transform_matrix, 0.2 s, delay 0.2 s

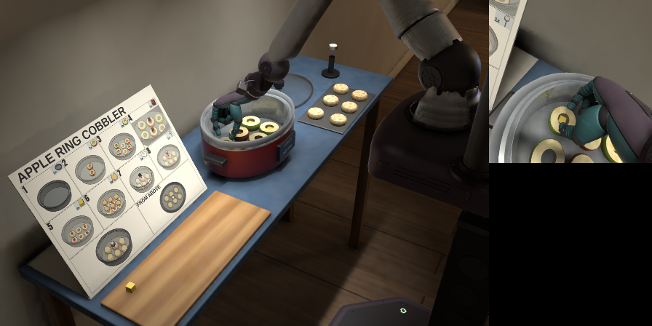R 583 55 87, -2 21 -98, 100 6 0, 15, tips 15 26 124, 15 68 125, 7 44 74, -10 40 66, -21 39 59. Base. Camera -172 1027 890, 47 -66 -59, -82 -57 -2
matrix: -0.063 0.998 -0.017 0.583 0.976 0.065 0.207 0.055 0.207 -0.004 -0.978 0.087; gripper: 0.015; thumb: 0.015 0.026 0.124; index: 0.015 0.068 0.125; middle: 0.007 0.044 0.074; ring: -0.010 0.040 0.066; little: -0.021 0.039 0.059
base: 0.000 0.000 0.000

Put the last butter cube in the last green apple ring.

matrix: -0.071 0.997 -0.014 0.575 0.980 0.073 0.186 0.087 0.187 -0.001 -0.982 0.169; gripper: 0.014; thumb: 0.016 0.026 0.125; index: 0.015 0.067 0.125; middle: 0.006 0.044 0.075
